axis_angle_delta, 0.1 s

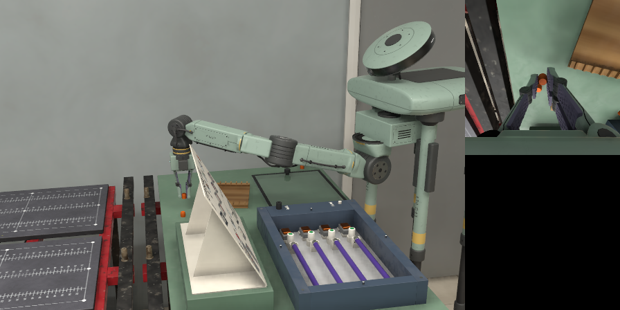R 831 -264 889, 0 0 -100, -97 26 0, 16. Base. Camera 1448 1579 1675, -38 -87 -32, -91 41 -2

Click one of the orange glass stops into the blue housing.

position: -0.1 0.2 0.6; rotation: -0.94 -0.28 0.21 0.1; gripper: 0.0
base: 0.0 0.0 0.0
